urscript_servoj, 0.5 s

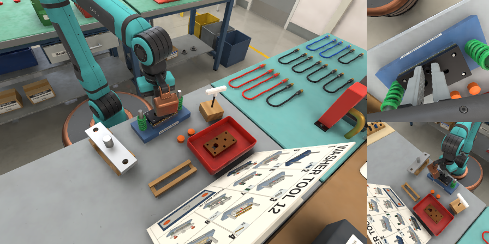R joints -19 -18 120 0 76 28, 452 135 74, 2 1 -100, 16 99 2, 13. Camera 892 -63 575, -51 37 -77, 52 85 6
servoj([-0.3298, -0.3101, 2.0935, 0.0071, 1.3344, 0.4907])
rq_move(225)

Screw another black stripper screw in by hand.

servoj([-0.3280, -0.3088, 2.0925, 0.0089, 1.3365, 0.3362])
rq_move(234)
